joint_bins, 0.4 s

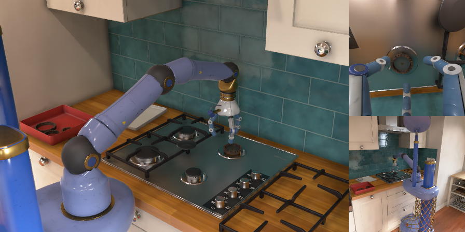R joints 5 59 -3 48 2 74 -60, 682 -64 76, -1 0 -100, 60 80 0, 80, tips 0 -48 146, 42 24 147, -42 24 147. Torso joints 595. Base. Camera -598 -966 882, 67 61 -42, 66 -75 -3

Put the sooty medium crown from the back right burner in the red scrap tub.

132 141 127 103 129 139 131 144 128 128 128 128 128 128 128 128 128 128 128 128 128
